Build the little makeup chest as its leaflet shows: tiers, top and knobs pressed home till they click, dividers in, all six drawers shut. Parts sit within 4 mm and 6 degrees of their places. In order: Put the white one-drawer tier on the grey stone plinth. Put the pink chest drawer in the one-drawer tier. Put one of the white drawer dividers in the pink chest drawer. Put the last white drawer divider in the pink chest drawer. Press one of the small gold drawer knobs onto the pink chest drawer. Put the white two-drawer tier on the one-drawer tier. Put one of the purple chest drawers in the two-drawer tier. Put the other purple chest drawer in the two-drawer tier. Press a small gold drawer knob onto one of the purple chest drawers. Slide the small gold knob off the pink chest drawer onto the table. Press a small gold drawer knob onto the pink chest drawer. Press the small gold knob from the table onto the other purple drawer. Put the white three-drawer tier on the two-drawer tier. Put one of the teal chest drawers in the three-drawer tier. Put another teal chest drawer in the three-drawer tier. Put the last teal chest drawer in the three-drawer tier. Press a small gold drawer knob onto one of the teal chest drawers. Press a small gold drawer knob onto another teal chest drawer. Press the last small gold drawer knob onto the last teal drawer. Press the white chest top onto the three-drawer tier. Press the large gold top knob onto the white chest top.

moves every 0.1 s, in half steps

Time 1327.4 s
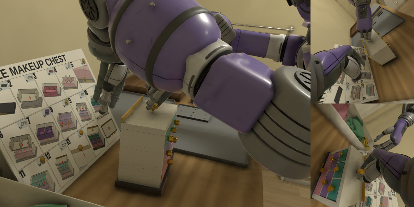C519 R506560429459586530441500419008t516531624i516564625m507545563r490543556e549526508 L482550393480598502488500401024t515473624i521434626m504434626r487434621e541529328

R500504500
R500504500
hold
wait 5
R500500498
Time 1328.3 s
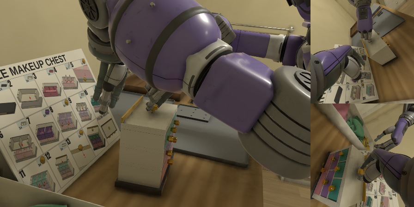C519 R506561429459586530441500419008t516531624i516564625m507545563r490543556e549526508 L482550393480598502488500401024t515473624i521434626m504434626r487434621e541529328

R499502498
hold
R500502500
R500504500
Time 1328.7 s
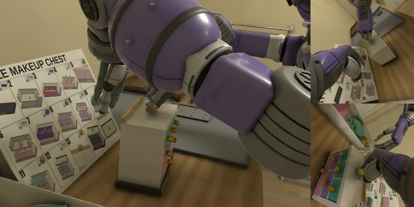C519 R506561428459586530441500419008t516531624i516564625m507545563r490543556e549527508 L482550393480598502488500401024t515473624i521434626m504434626r487434621e541529328

hold
R500502500
R500502498
hold
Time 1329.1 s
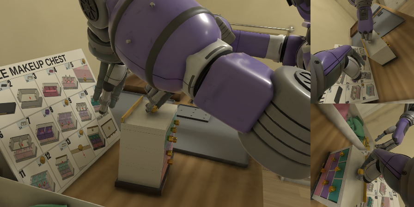C519 R506562428459586530441500419008t516531624i516564625m507545563r490543556e549527508 L482550393480598502488500401024t515473624i521434626m504434626r487434621e541529328

R500502500
hold
hold
hold
hold
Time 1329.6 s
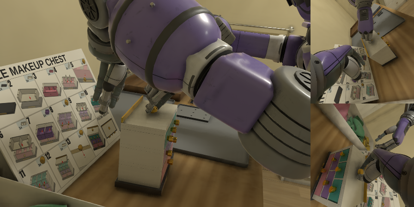C519 R506562428459586530441500419008t515531624i516564625m507545563r490543556e549527508 L482550393480598502488500401024t515473624i521434626m504434626r487434621e541529328

R500502500t502515496i502486496
R500504500
R500504500t502515495
R500506500500500498500
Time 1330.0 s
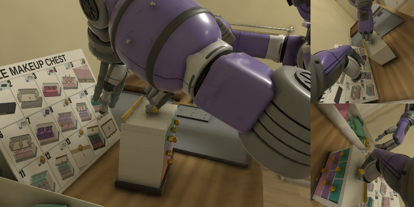C519 R506563428459586530441499419008t515531624i516564625m507545563r490543556e549527508 L482550393480598502488500401024t515473624i521434626m504434626r487434621e541529328

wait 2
Ri502485495
hold
Rt502518494i502483494
Rt503522492i503479492
R500506500t503523492i504478492e500496500
R500508500
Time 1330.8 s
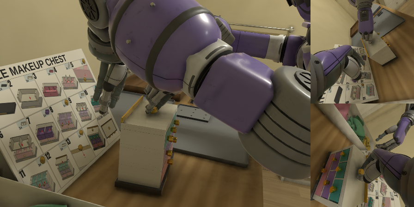C519 R506563428459586530441500419008t515531624i515563625m507545563r490543556e549527508 L482550393480598502488500401024t515473624i521434626m504434626r487434621e541529328

hold
R500508500
hold
hold
R500510500
R500512500
R500514500
R500516500
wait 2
R500518502
Rt505523492
R500520502t503523492
